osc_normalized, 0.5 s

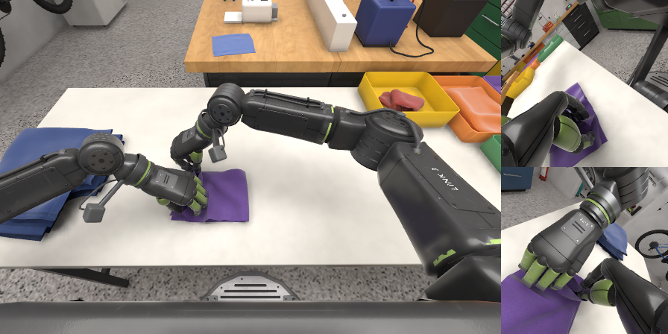R 407 149 46, 0 0 -100, -5 100 0, 0, tips 14 43 126, 21 53 126, 4 52 126, -13 47 122, -28 49 109. L 306 158 18, 0 -3 -100, 9 100 -3, 28, tips 15 -25 124, 21 -68 125, 4 -69 125, -13 -67 122, -28 -69 109. Base. Head 0 55. Camera 94 2 509, 57 0 -82, 0 -100 0

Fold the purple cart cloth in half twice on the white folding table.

[0.000, 0.000, 0.000, 0.000, 0.000, 0.000, 0.99, 0.000, 0.000, 0.000, 0.000, 0.000, 0.000, 0.000, 0.000, 0.000, 0.000, 0.000, 0.000, 0.000, 0.000, 0.000, -0.002, -0.005, -0.001, 0.000, 0.000, 0.000, 0.97, 0.007, -0.112, -0.032, 0.000, 0.063, -0.014, 0.000, 0.035, -0.007, 0.000, 0.024, 0.000, 0.005, 0.023, 0.000, 0.000, 0.000, 0.000, 0.000, 0.000]
